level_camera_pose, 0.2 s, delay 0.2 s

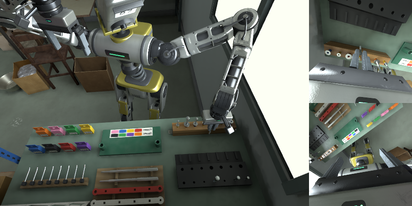R -298 337 485, 0 100 0, -94 0 33, 110. L 219 724 377, 0 100 0, -100 0 -4, 10. Base. Camera 881, -5 81 59, 100 6 0
R426584371500600500406500533110 L555681344500600500400500496010 B500500500

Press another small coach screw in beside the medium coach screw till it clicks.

L553682358500600500400500496000
